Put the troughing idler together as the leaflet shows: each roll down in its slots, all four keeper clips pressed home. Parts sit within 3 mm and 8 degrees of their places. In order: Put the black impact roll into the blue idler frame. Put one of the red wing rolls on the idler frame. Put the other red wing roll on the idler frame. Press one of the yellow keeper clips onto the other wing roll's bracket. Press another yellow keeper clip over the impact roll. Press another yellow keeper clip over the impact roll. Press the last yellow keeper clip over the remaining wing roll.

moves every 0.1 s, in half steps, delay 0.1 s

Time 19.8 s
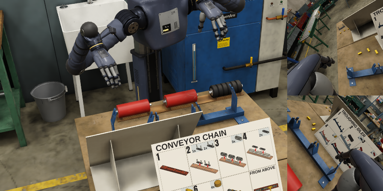C532 R444709615500600500559500420096t515488623i521606624m504606625r487607622l472604602e396720673 L552676643500600500441500580096t515512623i521394624m504394625r487393622l472396602e590668708

hold
Re506506496
Re518516488
Re526522481
Re528522479
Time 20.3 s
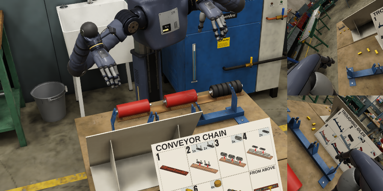C532 R444709615500600500559500420096t515488623i521606624m504606625r487607622l472604602e399723670 L552676643500600500441500580096t515512623i521394624m504394625r487393622l472396602e590668708

Re530522479
R504500500t500504501i500496501m500495500r500495500l500497502e526516483 L502500502
R516500498500504500500 L512500504498504502500
R530502495500508500500t500504501i500494501m500495500r500495500l500497502 L524502505494510504500e535502521
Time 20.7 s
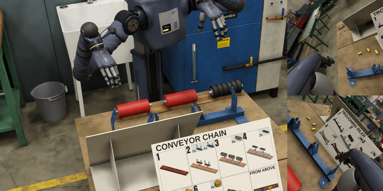C532 R446709614500600500558500419096t515491624i521602625m504602625r488602622l472602604e404727667 L552676643500600499442500581096t515512623i521394624m504394625r487393622l472396602e592669709

R546506493500510500500t500505500i500495500m500495500r500495500l500496502 L538506507490514504500e553502535
R560508491500514500500t500512502i500494501m500497500e506488486 L550508507488518506500e563508545
R574510486500518500500t500503500i500499500m500498500r500498500 L560510509486524508500
R584512482498522500500t500511501i500494501m500496500 L568510510486526510500
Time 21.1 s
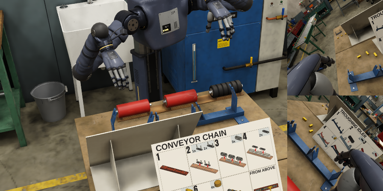C532 R458711612500600501549501413082t515500625i521596626m504598625r488598622l472598606e405723663 L562678644495599491454505589096t515512623i521394624m504394625r487393622l472396602e605672718

R590514484498522500500t500496499i500501499m500499500 L572510512484528510500
R590514488498520498500t500496499 L570510510482528510500
R584512492498518498500 L564510510484526510500
R578512498498514498500e531462453 L560508511486524510500
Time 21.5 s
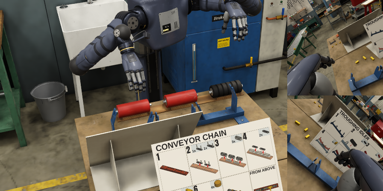C532 R478714609499600500535500406084t515497624i521597625m504597625r488598622l472598606e405709655 L577680646484597482472514595096t515512623i521394624m504394625r487393622l472396602e618684731

R578512508498512496500e555500451 L562508509484526510500e533544555
R584514516498510496500e571518452 L570510506484528510500
R585514528496506498500 L574510508484528510500
R583512538494504498500 L574510512482528510500
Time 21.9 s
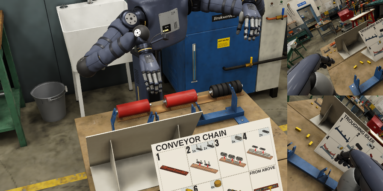C532 R496717612501600498528498404085t515497624i521597625m504597625r488598622l472598606e419711645 L592682647472593475491523597096t515512623i521394624m504394625r487393622l472396602e624693742

R581512542494502498500 L572512512482528510500
R579510546494500498500 L572512508484528510500
R575512548494500498500e580512478 L572512506484528510500
R573514550494500498500e565486476 L570512508484528510500
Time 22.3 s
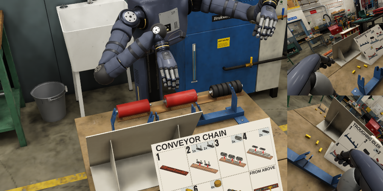C532 R513720622502600493527493404085t515497624i521597625m504597625r488598622l472598606e439717638 L608684649459586471510536593096t515512623i521394624m504394625r487393622l472396602e625701747

R575516552494500498500e559466473 L562512509484524508500
R577516552494500498500e563456473 L554510505486522506500
R575518554494500498500e569452474 L544510505490520506500
R571520554494498496500e574448480 L536508505492516504500
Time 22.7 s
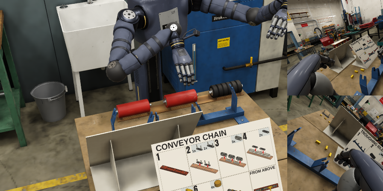C532 R530724634503599487527487404085t515497624i521597625m504597625r488598622l472598606e454708633 L620686651448580470523546586096t515512623i521394624m504394625r487393622l472396602e624702745

R567520556494498496500e578446486 L528504503492512504500
R565520560494500498500e588444492 L522502503494508502500
R562522565492500498500e594444500 L512502502498504500500
R560526565492500496500e594448510
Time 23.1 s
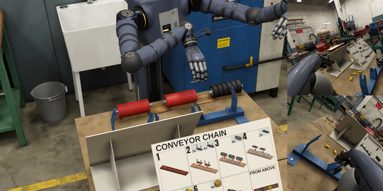C532 R545728647505598481527481406085t515497624i521597625m504597625r488598622l472598606e473696631 L624687651444578471527550582096t515512623i521394624m504394625r487393622l472396602e623700742

R558528565492500496500e598452520
R556528567492500496500e603454530
R558528567492500498500e603456540
R561528563492498498500e601454550
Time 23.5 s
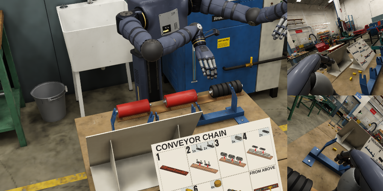C532 R558735661507596475526474407085t515497624i521597625m504597625r488598622l472598606e495685637 L624687651445578471527550582096t515512623i521394624m504394625r487393622l472396602e623700742

R557528557494498498500e587476552
R551526549494500498500
R543524533
R536520519
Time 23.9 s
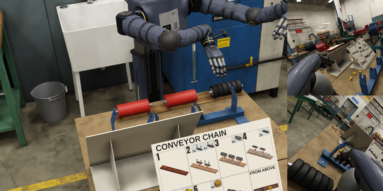C532 R570741671508595470526469408085t515497624i521597625m504597625r488598622l472598606e512684647 L625687651445578471527550582096t515512623i521394624m504394625r487393622l472396602e623700742

R528518511
R522510507
R512506504e504514504
R504502500
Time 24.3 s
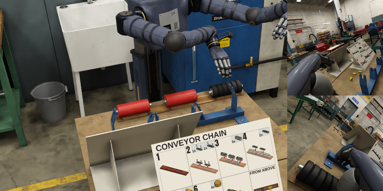C532 R575743673508595470526469408085t515497624i521597625m504597625r488598622l472598606e515688650 L624687651445578471527550582096t515512623i521394624m504394625r487393622l472396602e623700742

R500500498
hold
hold
R500506498
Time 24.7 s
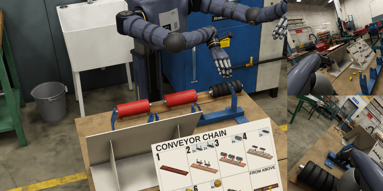C532 R575744673508595470526469408085t515497624i521597625m504597625r488598622l472598606e515688650 L624687651445578471527550582096t515512623i521394624m504394625r487393622l472396602e623700742

R502516496
R504530492
R504540488
R504546488
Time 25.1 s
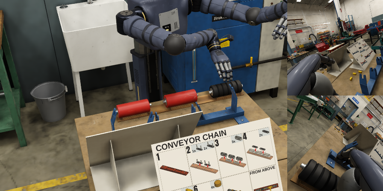C532 R576750671508595470526469408085t515497624i521597625m504597625r488598622l472598606e514691650 L624687651445578471527550582096t515512623i521394624m504394625r487393622l472396602e623700742

R504546488
R502540490e500516502
R502534492
R502526494
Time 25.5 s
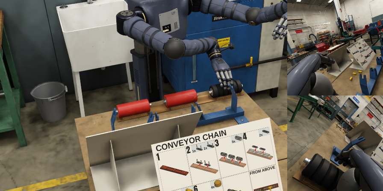C532 R577759669508595470526469408085t515497624i521597625m504597625r488598622l472598606e514696650 L624687651445578471527550582096t515512623i521394624m504394625r487393622l472396602e623700742

R502518496
R500508496
R500502500
hold
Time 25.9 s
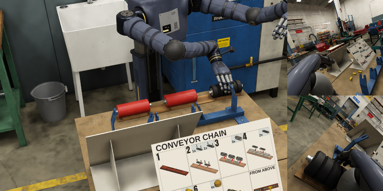C532 R577761668508595470526469408085t515497624i521597625m504597625r488598622l472598606e514697650 L624687651445578471527550582096t515512623i521394624m504394625r487393622l472396602e623700742

hold
Rt500503500i500496500m500497500r500498500l500501500
Rt500506500i500493500m500495500r500495500l500499500
Rt500506500m500495500l501498501
Rt500506500i500493500m500495500r500495500l501495502
Rt500506500i500493500m500495500r500495500l500495502
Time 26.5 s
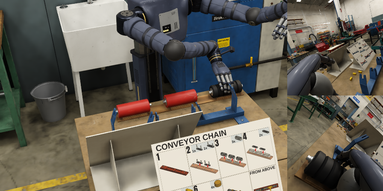C532 R577761668508595470526469408074t515502624i521590625m504592625r488593622l473595607e514697650 L624687651445578471527550582096t515512623i521394624m504394625r487393622l472396602e623700742

Rt500506500i500494500m500495500r500495500l500496501
Rt500505500i500494500m500495500r500495500l500494501
Rt500505500i500499500m500495500r500495500l500493501
Rt500505500m500495500r500495500l500493501
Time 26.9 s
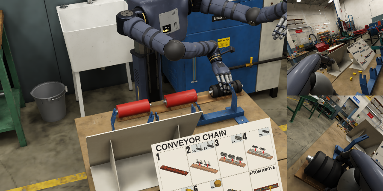C532 R577761668508595470526469408061t515509624i521584625m504586625r488587622l473588609e514697650 L624687651445578471527550582096t515512623i521394624m504394625r487393622l472396602e623700742

Rt500499500m500499500r500495500l500494500
Rt500513499i500491500m500497499r500498500
Rt502531495i500482499m500492499r500496500
Rt504546487i499475496m500488498r500494499l500497500
Rt504545487m500488498
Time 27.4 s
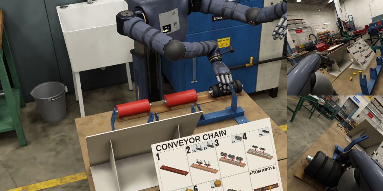C532 R577761668508595471526469408057t515512624i521583625m504584625r488584622l473581609e514697650 L624687651445578471527550582096t515512623i521394624m504394625r487393622l472396602e623700742

Rt504546486i499473495m500486497l500496501
Rr500493500l500496501
hold
Rl500498500
R500492500
R500480500
R502462498
